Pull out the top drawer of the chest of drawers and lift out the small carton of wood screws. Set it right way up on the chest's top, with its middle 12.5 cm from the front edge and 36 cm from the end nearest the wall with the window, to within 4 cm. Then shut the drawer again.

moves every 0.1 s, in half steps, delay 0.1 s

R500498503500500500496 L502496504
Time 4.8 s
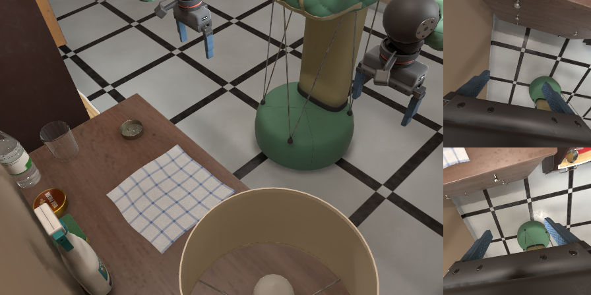C549 R472657485500600500434500575110e421653589 L577647402500600500434500575110e682642451

R498512496496500504500e496488502
R499534486491500510490e486464509
R497560476485500516500e479444514
R497580465480500522493e481436512
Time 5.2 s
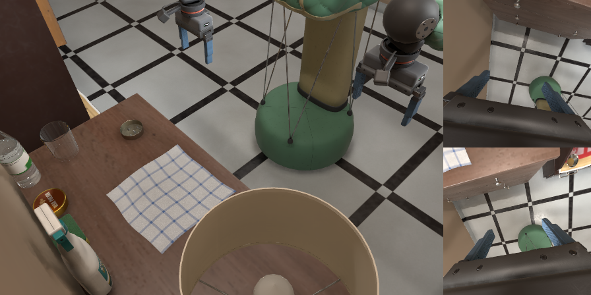C549 R472665482493600495434499575100e418646592 L577647402500600500434500575110e682642451

R494594459477500525500e492460503
R494594459474500525493e505502491
R496600459474500525500e513534485
R496598459476498527493e519542479
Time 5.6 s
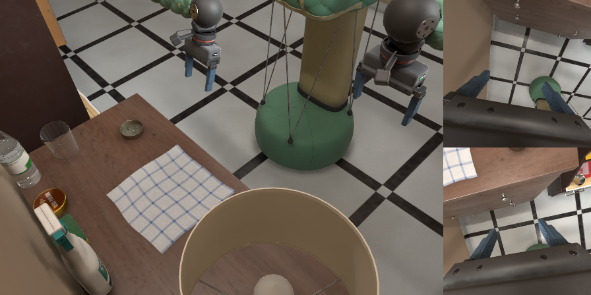C549 R470684474476595480434499575086e417641592 L577647402500600500434500575110e682642451

R496590459476498527500
R497584462473500527493
R497570468473500527500
R497554473473500530500e520532481
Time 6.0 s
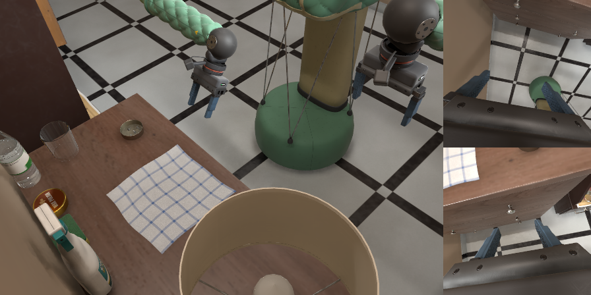C549 R469703465459584464434500575072e420649590 L577647402500600500434500575110e682642450

R493546475477500525500e520524478 L500496503
R492556474485500516500e523532478
R486566471493500507500e525544482 L500498503
R481570464496498502503e526542480
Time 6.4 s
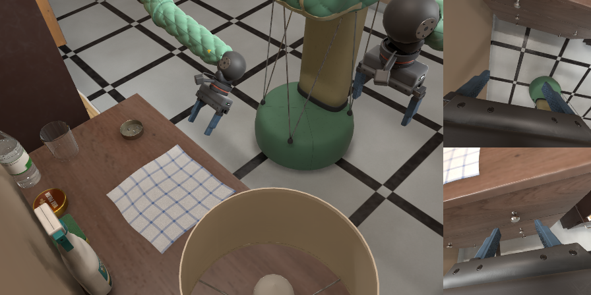C549 R467716459447571454434499575072e423655586 L577647402500600500434500575110e682643450

R474568466e526536480
R470562468e526534480
R472548472500500500495e523530483
R476536479e520524483
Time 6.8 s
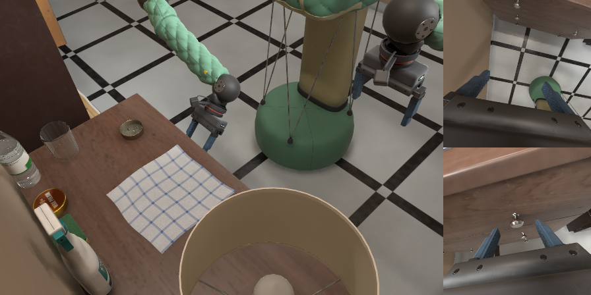C549 R461730451447571453434500575075e427662584 L577647402500600500434500575110e682642450

R478526483e516516485
R481520485
R488514492
R494504497
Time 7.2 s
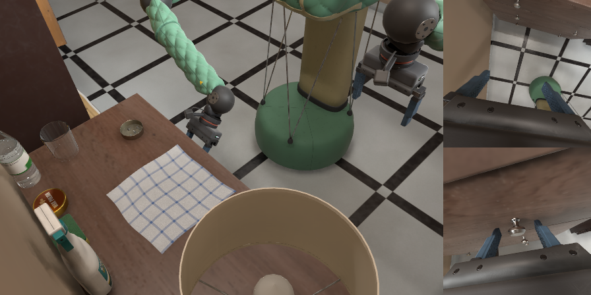C549 R457736447447571454434500575070e430665582 L577647402500600500434500575110e682643450

hold
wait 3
R502496504
R502494504
hold
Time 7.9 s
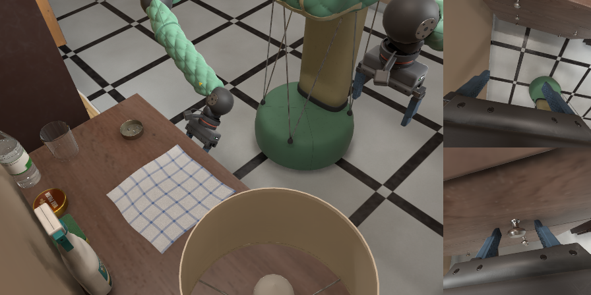C549 R457737447447571453434500575070e430666582 L577647402500600500434500575110e682643450

R500494503
hold
hold
R500496503499500501460
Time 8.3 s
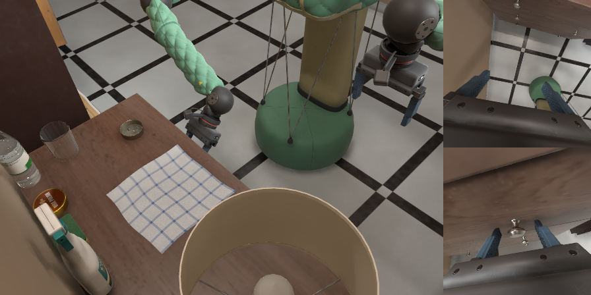C549 R457736447447571453434500575070e430666582 L577647402500600500434500575110e682643450

R500496503499500501460
R500498503500500500460
R501498501500500500460
R499498504500500500490
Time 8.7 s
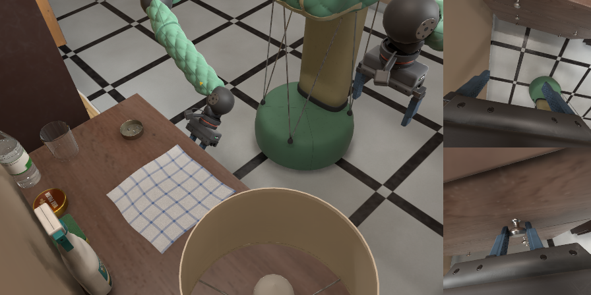C549 R457736447447570453434500575034e430666582 L577647402500600500434500575110e682643450

R499498504500500500490
R502498507500500500490
R515498519
R534498536e501506501
R557498556e499510507
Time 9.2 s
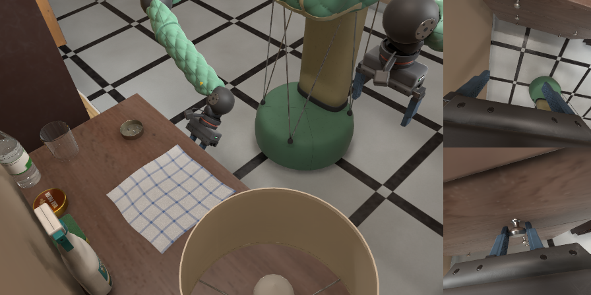C549 R457736447447570453434500575034e430666582 L577647401500600500434500575110e682643450

R572498570501500499500e502516507
R577498572e503520508
R579498574e505522507
R577498572e506522505
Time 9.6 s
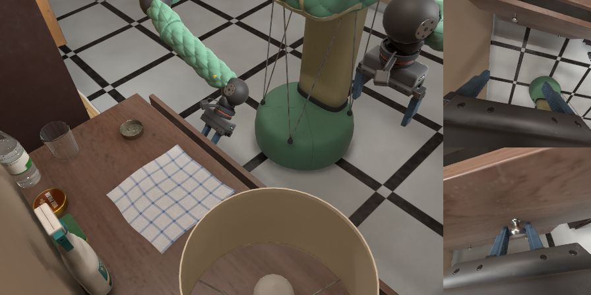C549 R472736460446570453434500575034e428669586 L577647402500600500434500575110e682642451

R577498572e509522502
R579498574e510522501
R579498577e513524498
R581498578e514526496
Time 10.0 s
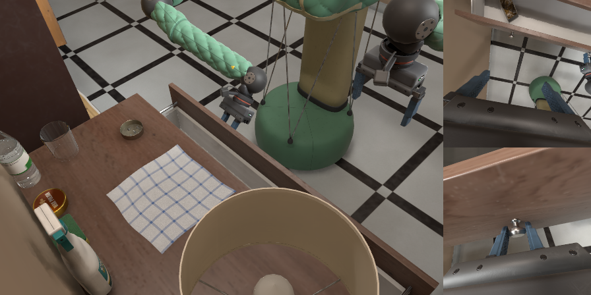C549 R486736472446570452434501575034e429672587 L577647402500600500434500575110e682642451

R579498577e517526493
R579498577e519528493
R578498575e519528493
R573498571e522528490
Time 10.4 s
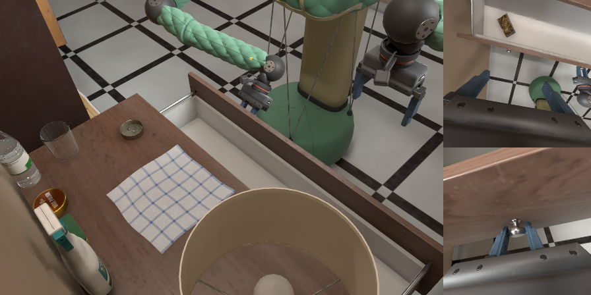C549 R502736486446570452434501575034e432677587 L577647402500600500434500575110e682642450

R567498566e522528490
R557498556e522524490
R548498548e518520492
R536498538e515516492
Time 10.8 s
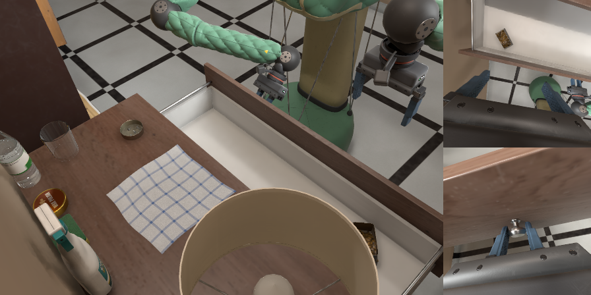C549 R516736499446570452434501575034e437683584 L577647402500600500434500575110e682642450

R527498530e511512494
R515498522
hold
hold
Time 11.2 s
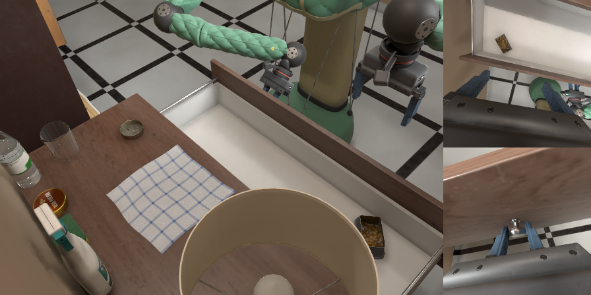C549 R520736502446570452434501575034e438684584 L577647402500600500434500575110e682643450

L500498503
L505516494500492500500e506494503
L512540484500482500500e522472509
R506498511 L520560475499472501500
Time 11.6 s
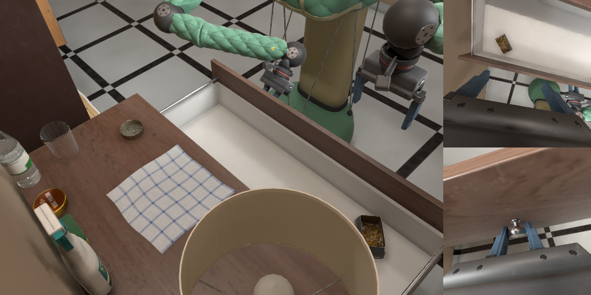C549 R520736502446570452434501575034e438684584 L578650400500600501431500572110e683641451

L522574469499466501500
L525582466500464500500
L524582465499462499500
R505498512 L521578468497462500500
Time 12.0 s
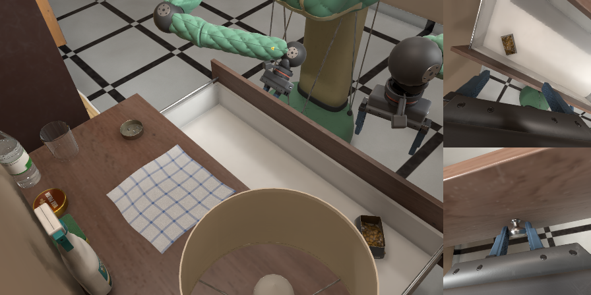C549 R520736502447570452434501575034e438684584 L582667393500600501415500553110e690635454

L518568474499462501500
L517566478500462500500
L514568478500464500500
L512576478497470500500
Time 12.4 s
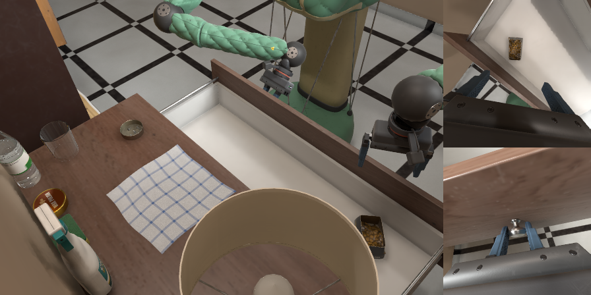C549 R520736502447570452434501575034e438684584 L586683386500600501404500527110e692634456

L512582478497480500500
L509590478499490501500e480564495
L507598480
L505604486
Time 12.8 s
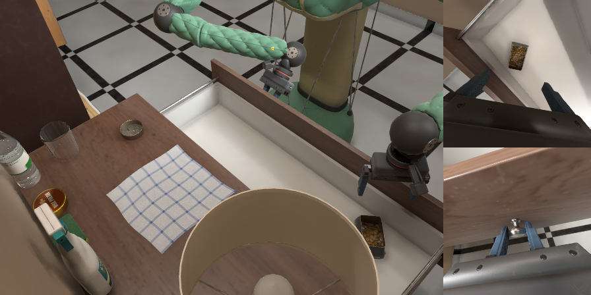C549 R520736502447570452434501575034e438684584 L588703381500600500401500514110e691640456

L501596487499500499500
L497586492
L496572496
L497552497
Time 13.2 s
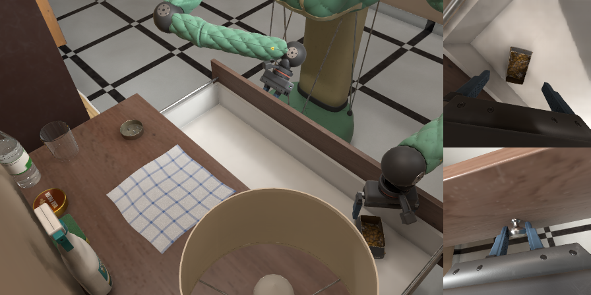C549 R520736502447570452434501575034e438684584 L588724378500600500401500514110e688651456

L497536500
L500514500
L500502503
hold
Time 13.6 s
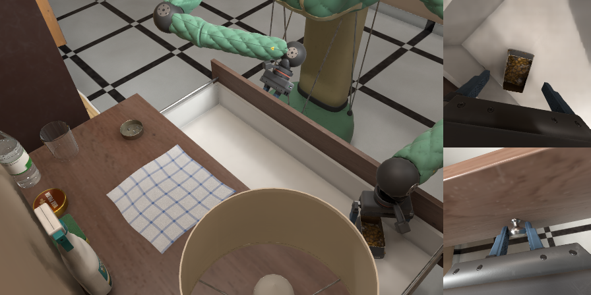C549 R520736502447570452434501575034e438684584 L587731377500600500401500514110e686657456

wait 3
L502494504
L502490504
hold
hold
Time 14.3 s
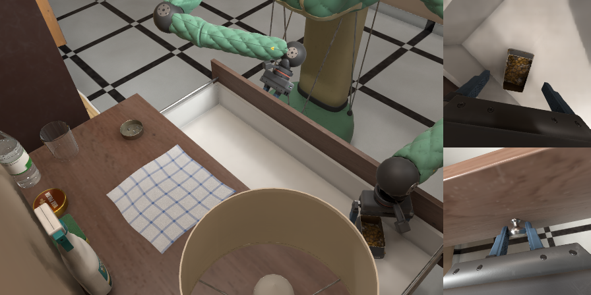C549 R520736502447570452434501575034e438684584 L587731378500600500401500514110e686656456

L502496504
hold
L503500503
L502518504
L502536504
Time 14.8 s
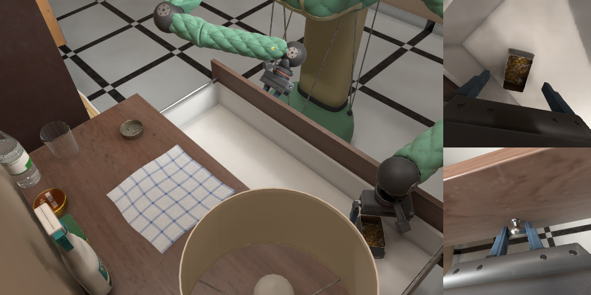C549 R520736502447570452434501575034e438684584 L588732378500600500401500514110e686657456

L503550505
L503552505
L502548507
L502536504
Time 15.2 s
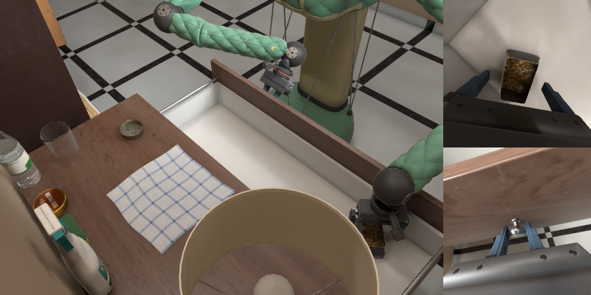C549 R520736502447570452434501575034e438684584 L588743378500600500401500514110e685661457

L501526501
L501520501
hold
hold
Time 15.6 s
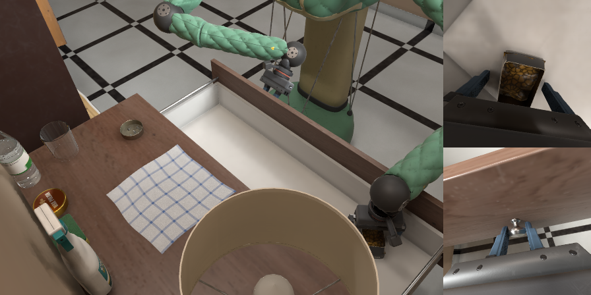C549 R520736502447570452434501575034e438684584 L588749378500600500401500514110e684665457

hold
L500496503
hold
L500496503500500500460
L500496503500500500460
L500496503500500500460
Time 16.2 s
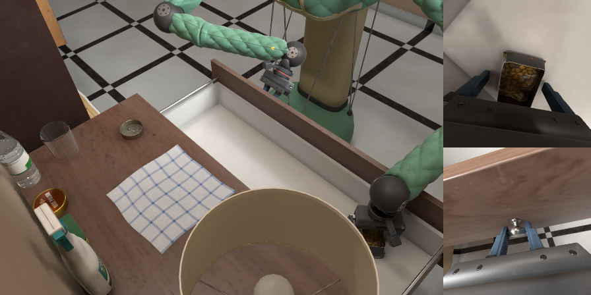C549 R520736502447570452434501575034e438684584 L588750378500600500401500514106e683665457

L501494501500500500460
L501494501499500501460
L501494501499500501490
L500494503500500500490
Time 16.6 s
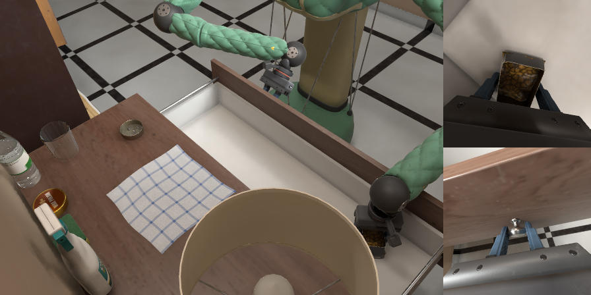C549 R520736502447570452434501575034e438684584 L588749378500600500401500514072e683665457

L500480503500500500490
L500456503
L501424501
L501396501
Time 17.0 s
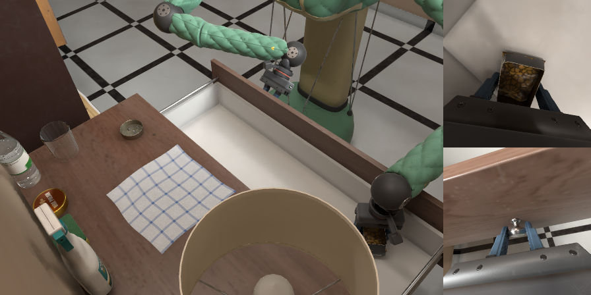C549 R520736502447570453434501575034e438684584 L588745379500600501401500514072e684664457

L501382501
L501378501
L499380501
L497380500
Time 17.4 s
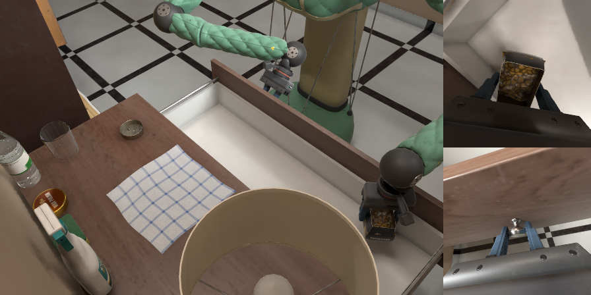C549 R520736502447570452434501575034e438684584 L588719379500600500401500514072e688650456

L490380499
L484386497
L477398496
L477416496
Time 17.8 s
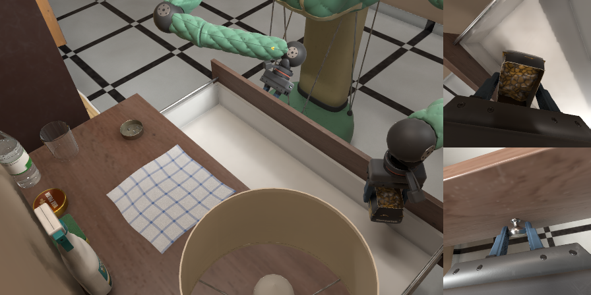C549 R520736502447570453434501575034e438684584 L585698378500600500401500514072e687647454

L480434495
L483452498
L490470502
R505500510
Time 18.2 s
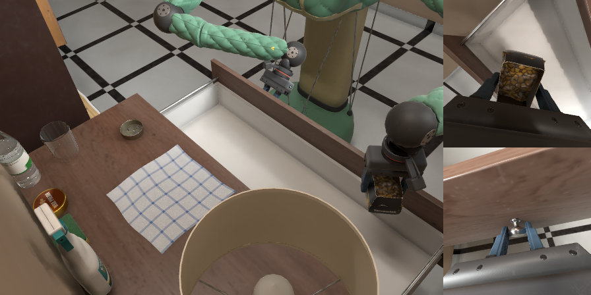C549 R521736502447570452434501575034e438684584 L581687377500600501401500514072e682650452

hold
L501492501
hold
L486492498
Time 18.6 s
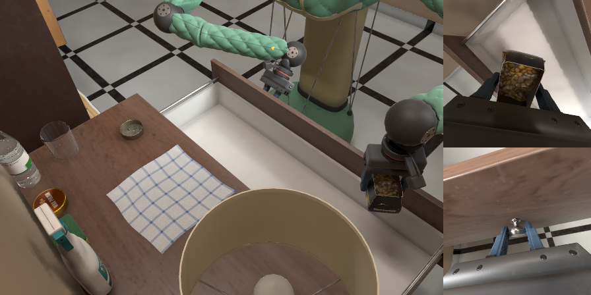C549 R521736502447570453434500575034e438684584 L581686376500600500401500514072e681650452

R503500511 L461494492
L433494485
L412492478
L400492474497500500500
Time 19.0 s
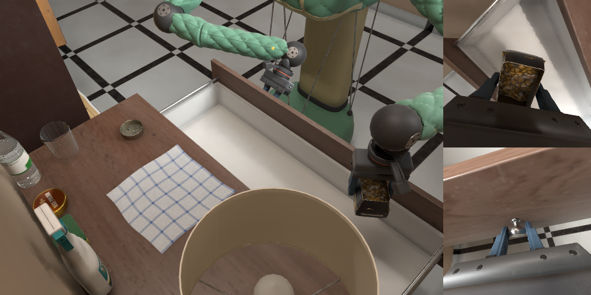C549 R521736502447570453434500575034e438684584 L571687373500600501401500514072e672657448

L395492473
L392492473e375522468
R505500510 L394490474e384496468
L395490473e382490472
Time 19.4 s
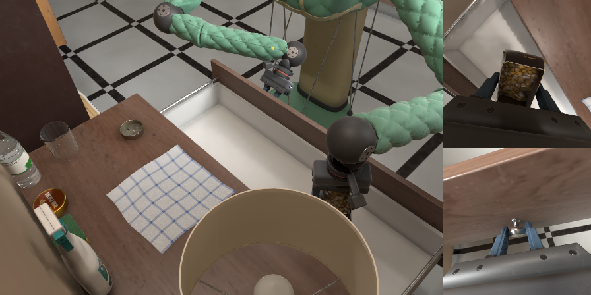C549 R521736502447570452434500575034e438684584 L549687367500600500401500514072e649665442

L397490471e376498480
L394492472e366500484
L395492473e368492489
L400492474
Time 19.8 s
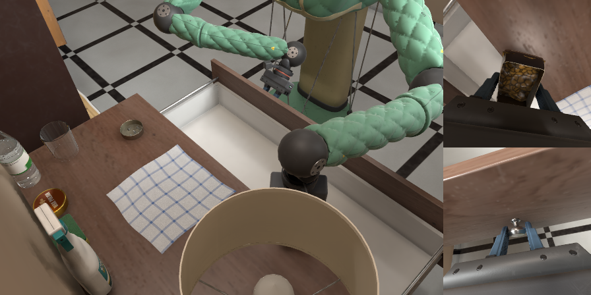C549 R521736502446570453434500575034e438684584 L523687359500600500401500514072e619663437

L405492477
L417494479
L430500482
L443510486
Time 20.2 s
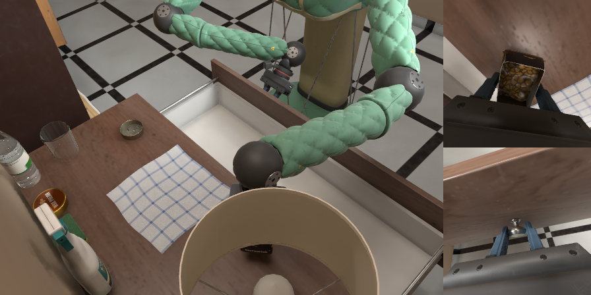C549 R521736502446570453434500575034e438684583 L507687354500600500401500514072e602660436

L453524490
L467532495
L484530499
L499522501
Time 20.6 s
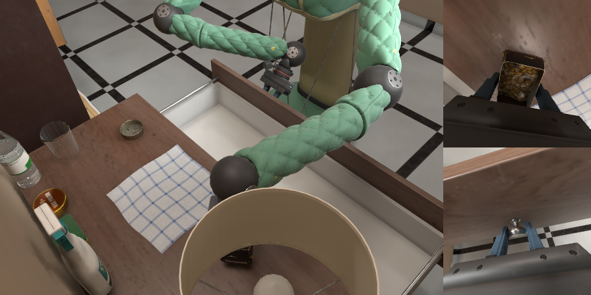C549 R521736502446570453434500575034e438684583 L497694352500600500401500514072e589659438

L501516501
L502510504
hold
hold
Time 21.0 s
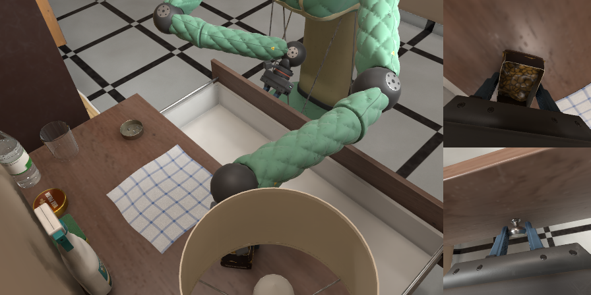C549 R521736503447570453434500575034e438684583 L497698352500600500401500514072e589661439

L500494503
L500494503500500500533
L500496503
hold
hold
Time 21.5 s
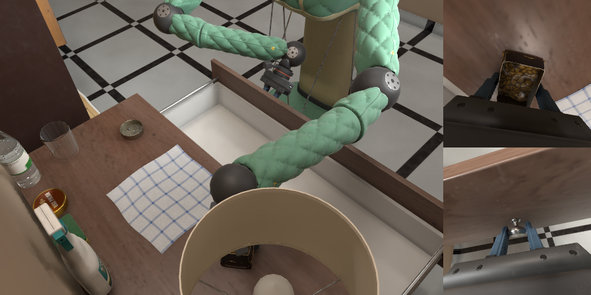C549 R521736503447570453434500575034e438684583 L497698351500600500401500514076e589661439

hold
hold
hold
L502482504
L502462504
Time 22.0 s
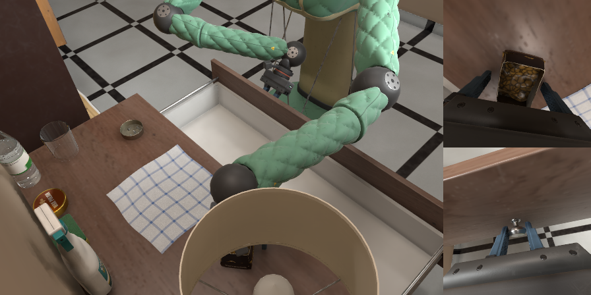C549 R521736503447570453434500575034e438684583 L497698351500600500401500514105e589661439

L502436504
L502416504e476458494
L509406511e488458492
L521406522e504470493
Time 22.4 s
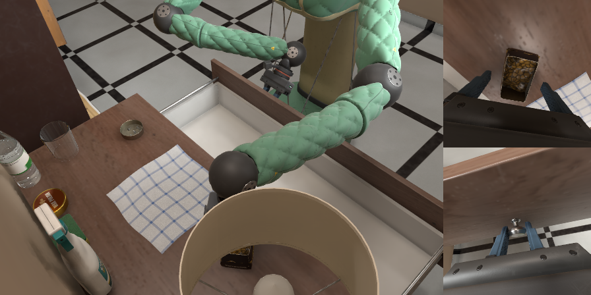C549 R521736503447570453434500575034e438684583 L498684352500600500401500514105e590654437

L537418536e528488493
L551438548e552500493
L555458549e569492492
L549470544e567478491
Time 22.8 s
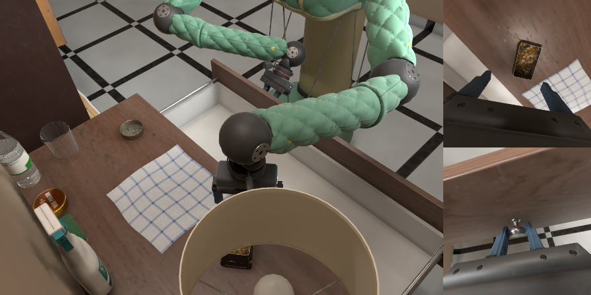C549 R521736503447570453434500575034e438684583 L505670358500600499401500514105e599653435

L539478538e552476493
L530484530e534482495
R502500510 L517490518e511494499
Le494500500
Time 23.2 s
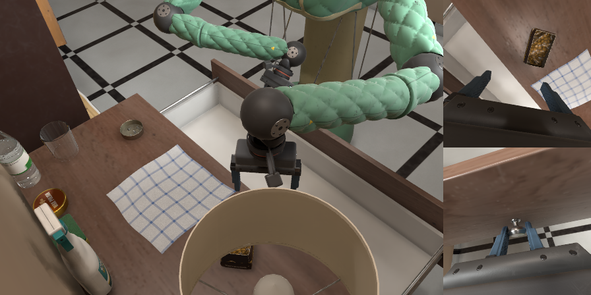C549 R521736503447570453434500575034e438684584 L513666366500600499401500514105e614648433

L500498506
hold
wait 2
R505500510
hold
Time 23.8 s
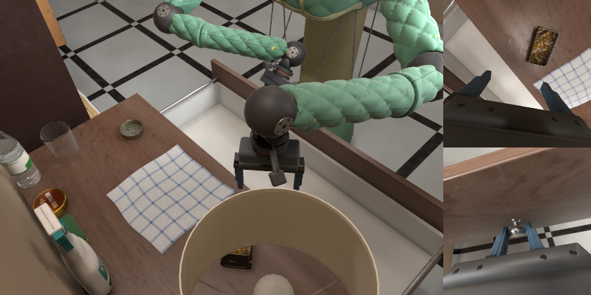C549 R521736503447570453434501575034e438684584 L515666366500600500401500514105e616648433

L499496504
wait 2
R500500508
R487500496
R469500480e486486506
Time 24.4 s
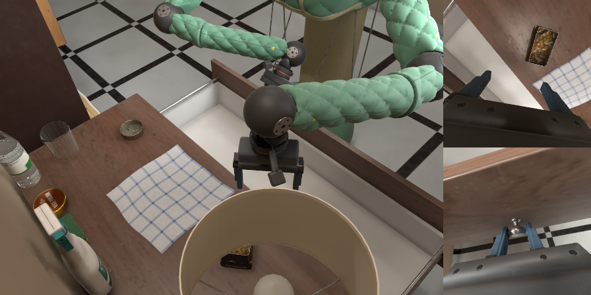C549 R521736503447570453434501575034e438684584 L514666367500600500401500514105e615648433

R442500456e479474508 L497496503
R422500438e474470511
R413500430e475470510
R413500430e479472508
